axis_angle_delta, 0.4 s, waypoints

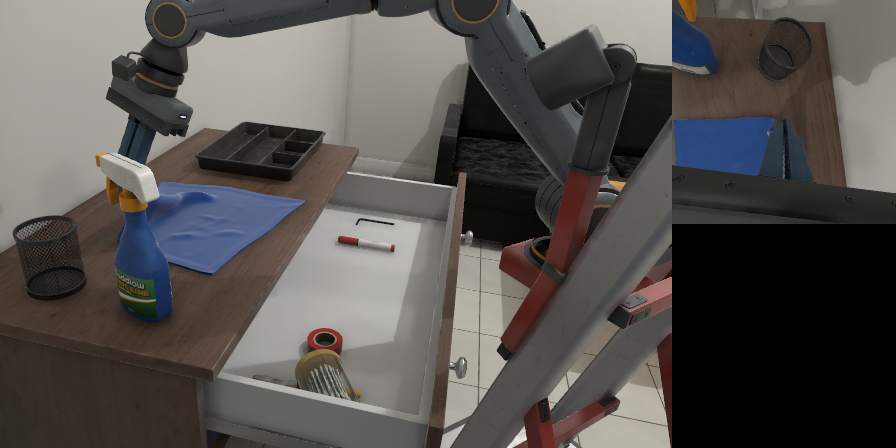R 458 690 268, 9 37 -92, 86 44 27, 4. Camera -404 830 628, 75 -48 -45, -52 -85 5

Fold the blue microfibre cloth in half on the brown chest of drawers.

position: -3.4 -2.4 -0.3; rotation: -0.05 -0.38 0.92 16.6; gripper: 0.0
